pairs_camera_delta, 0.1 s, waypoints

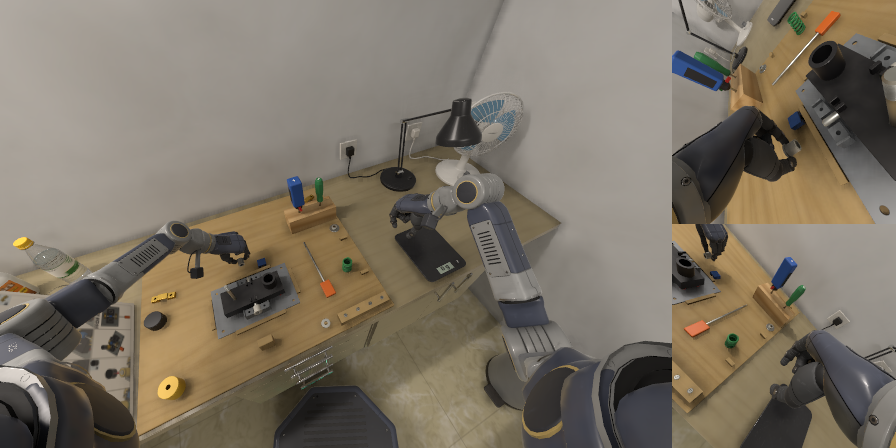R 184 14 670, -1 65 76, -67 -57 48, 19, tips 15 23 125, 15 71 126, 6 43 74, -10 40 66, -21 39 59. L -323 118 813, -7 53 84, -90 34 -29, 10, tips 15 -28 125, 15 -62 126, 6 -44 68, -10 -41 61, -21 -40 55. Base. Head -2 50. Camera 757, 0 -64 -77

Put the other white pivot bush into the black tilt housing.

R: position x=+0 y=+0 z=+0 grip=-1 thumb thumb_x=-1 thumb_y=-1 thumb_z=+0 index index_x=+0 index_y=+0 index_z=+0 middle middle_x=+0 middle_y=+0 middle_z=+0 ring ring_x=+0 ring_y=+0 ring_z=-1 little little_x=+0 little_y=+0 little_z=+0 | L: position x=+25 y=+35 z=-13 rotation rx=-3.0 ry=+1.5 rz=-0.6 grip=-10 thumb thumb_x=+0 thumb_y=-6 thumb_z=-1 index index_x=+0 index_y=+5 index_z=-1 middle middle_x=+0 middle_y=+0 middle_z=+0 ring ring_x=+0 ring_y=+1 ring_z=+0 little little_x=+0 little_y=+0 little_z=+0 | base forward=+0 left=+0 turn_left=+0.0 | head pan=+0.9 tilt=+0.0
